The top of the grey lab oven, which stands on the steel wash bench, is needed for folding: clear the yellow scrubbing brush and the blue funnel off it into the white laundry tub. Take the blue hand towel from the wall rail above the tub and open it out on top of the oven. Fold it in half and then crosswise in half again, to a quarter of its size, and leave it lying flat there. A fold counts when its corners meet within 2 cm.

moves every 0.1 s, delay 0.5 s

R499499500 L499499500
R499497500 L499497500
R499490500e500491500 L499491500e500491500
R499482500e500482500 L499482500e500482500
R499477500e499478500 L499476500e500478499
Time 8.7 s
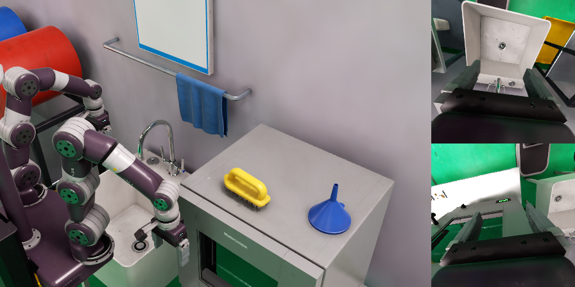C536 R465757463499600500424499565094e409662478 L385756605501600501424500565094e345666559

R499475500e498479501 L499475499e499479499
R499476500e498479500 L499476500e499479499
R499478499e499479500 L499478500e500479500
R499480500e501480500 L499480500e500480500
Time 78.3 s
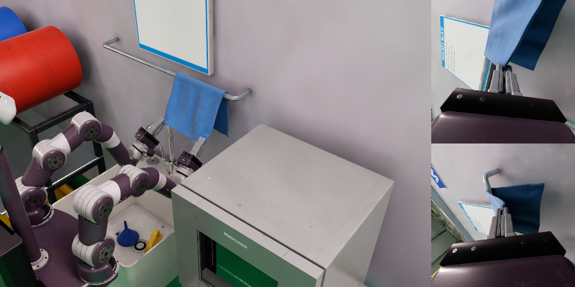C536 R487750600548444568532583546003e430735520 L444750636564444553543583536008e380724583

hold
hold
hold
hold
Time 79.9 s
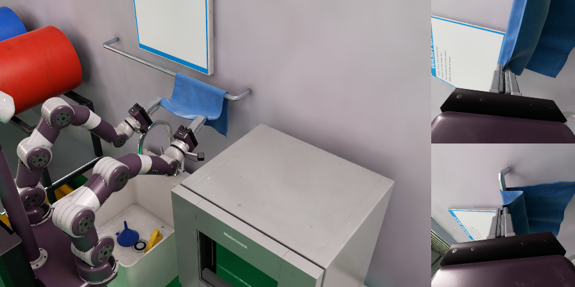C536 R486719597555468577519595526003e417711501 L444719633573465559527594522003e360696565

R505447497486501509500 L503449497490501512500
R503446496488501509500 L504450496491501512500
R503450495490501508500 L504452495492501511500
R504456495490501507500 L503456495492501510500
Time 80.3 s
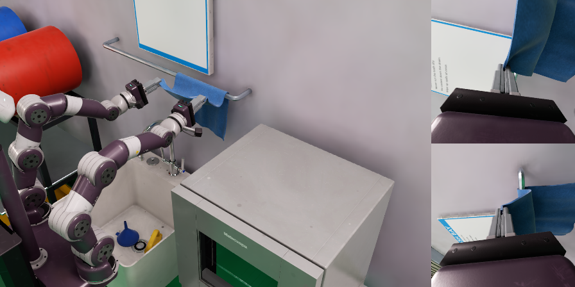C536 R487698596559488580507599510002e413697494 L445697631577484561512599510003e348689555

R502468496493501505500 L502468497494501507500
R501480497496501503500 L502480498497500504500
R499490498498500502500 L500490498499500502500
R498496498
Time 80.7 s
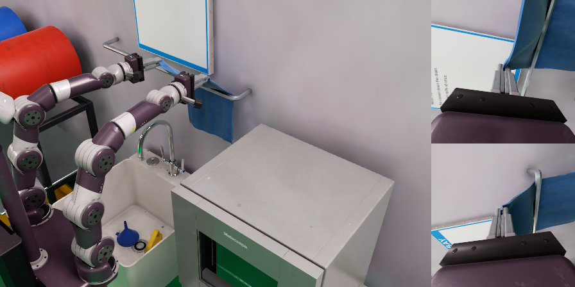C536 R490676595560511579493599491002e415691497 L447676630579507561494600496003e348690554

hold
hold
L499500500499500500500
hold
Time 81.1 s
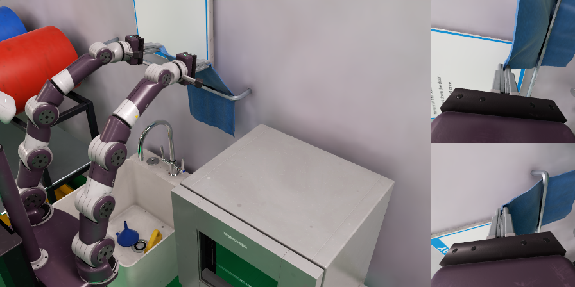C536 R491666594560521577487598484002e421693504 L448666629579517560486599490003e355693560

R500500500 L499499500
R499500500
L498499498
hold
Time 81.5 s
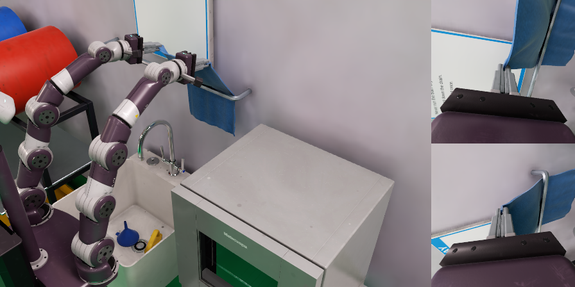C536 R491666594560521577487598484002e421693504 L448666629579517559486599490003e355693560

hold
hold
R499499499 L499499499
R499495499e501496501 L499495499e502497501
